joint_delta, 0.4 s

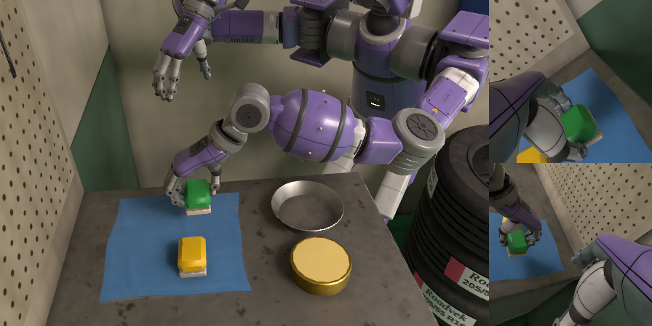R joints 117 57 -45 116 -107 105 -133, 503 -244 1077, 0 0 -100, 100 0 0, 96, tips 15 -12 123, 21 106 124, 4 106 125, -13 107 122. L joints 115 5 -68 67 66 -69 13, 631 -112 936, 0 -1 -100, -71 71 0, 45, tips 16 -16 124, 21 -76 125, 4 -76 125, -13 -76 122. Torso joints 329. Camera 1044 343 1484, -61 -49 -62, -62 78 0

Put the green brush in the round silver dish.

L471658525764504434593485t500483497i500510499m500505499r500503499
